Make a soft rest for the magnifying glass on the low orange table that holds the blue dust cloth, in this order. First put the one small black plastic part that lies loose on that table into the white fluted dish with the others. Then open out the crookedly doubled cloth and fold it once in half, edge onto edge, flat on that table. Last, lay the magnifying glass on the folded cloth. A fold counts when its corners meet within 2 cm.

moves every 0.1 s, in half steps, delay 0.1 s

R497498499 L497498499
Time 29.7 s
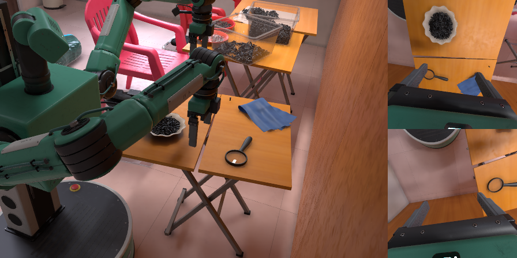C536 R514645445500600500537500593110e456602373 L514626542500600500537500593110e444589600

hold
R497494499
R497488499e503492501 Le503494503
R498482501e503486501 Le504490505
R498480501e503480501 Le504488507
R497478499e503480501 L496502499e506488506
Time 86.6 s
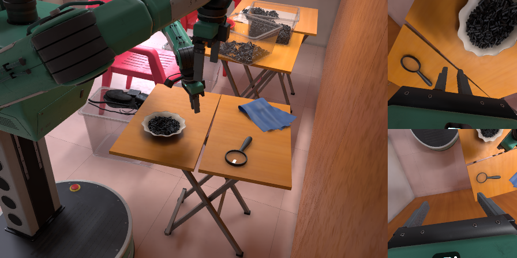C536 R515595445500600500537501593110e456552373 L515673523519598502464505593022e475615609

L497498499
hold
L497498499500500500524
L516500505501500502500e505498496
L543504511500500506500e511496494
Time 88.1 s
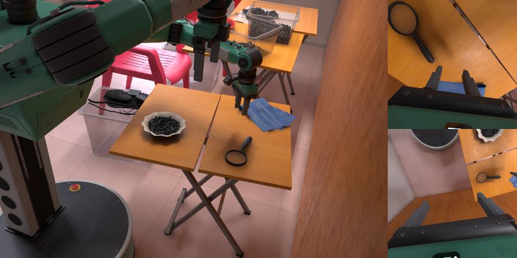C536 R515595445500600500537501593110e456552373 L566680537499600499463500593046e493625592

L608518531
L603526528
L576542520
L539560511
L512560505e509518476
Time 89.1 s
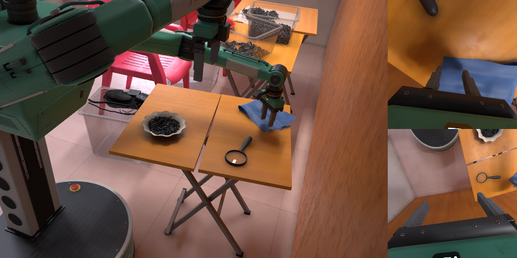C536 R515595445500600500537501593110e456552373 L591697544500600500463500593046e504632575

hold
L498500501
L500504500500502500500
L502508499
L503508501
L501508504501502497500
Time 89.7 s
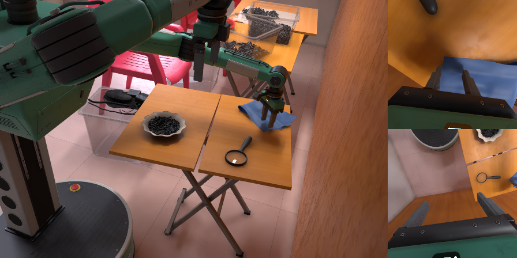C536 R515595445499600500537501593110e456552373 L592699544500600500464500593046e504632574

L501506502
L499506503
L500506500
L498508501500500500500
L497508499
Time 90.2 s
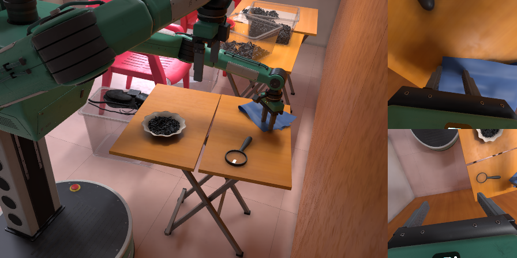C536 R515595445499600500537501593110e456552373 L593702545500600500465500594046e504633574

L497508499
L497506499
L497506499
L497508499
L497496499
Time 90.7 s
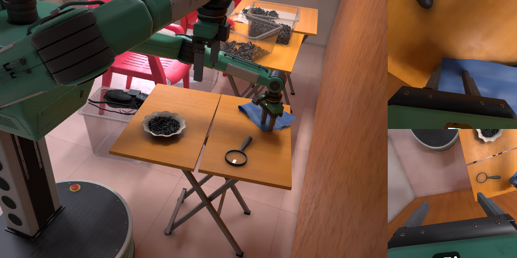C536 R514595445500600500537501593110e456552373 L592704545501600500465500593046e504634573

hold
hold
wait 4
L498500501
L498504501
hold
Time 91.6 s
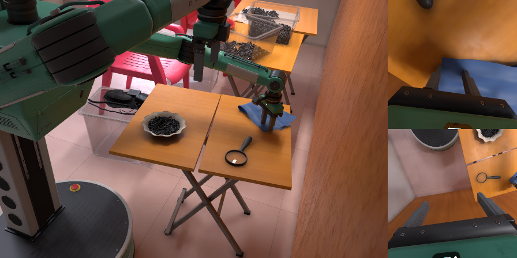C536 R514595445500600500537501593110e456552373 L593704545500600500465500594046e504634573

hold
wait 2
L497504499
L499506498500500500490
L497506499500500500490
L498506501500500500490
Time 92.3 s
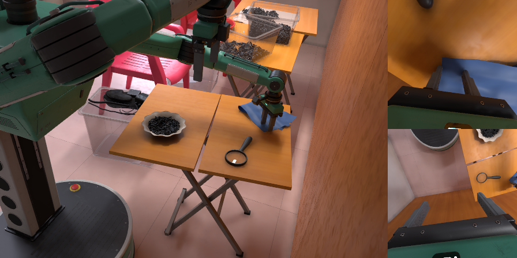C536 R514595445500600500537501593110e456552373 L593704544501600500465501594037e504634573

L495506504502500499493
L495506504502500499490
L495506504500500500490
L495506504501500502490
L495506506501500502490
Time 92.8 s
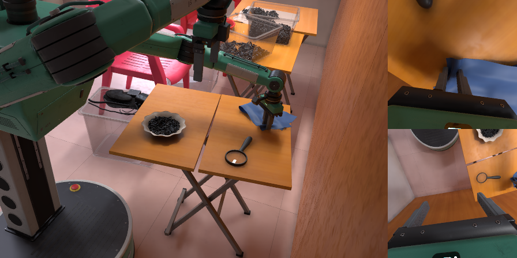C536 R514595445500600500537501593110e456552373 L592704545501600500465501594017e504634573

L495506504502500499492
L495506506502500499494
L495506506500500500495
L495504504501500502495
hold
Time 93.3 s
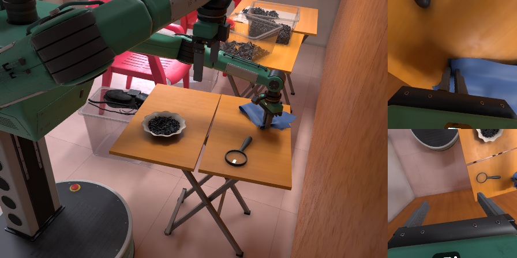C536 R514595445500600500537501593110e456552373 L592704546501600499465501594010e504634574

L496502501
L496500501
L496498501
L496496501
L496492501
L498488501
L498482501
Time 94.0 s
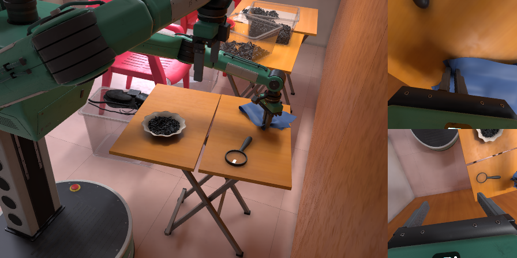C536 R515595445499600500537501593110e456552373 L592703546500600500465500594010e504634574

L496478501
L496482501
hold
L499496498
hold
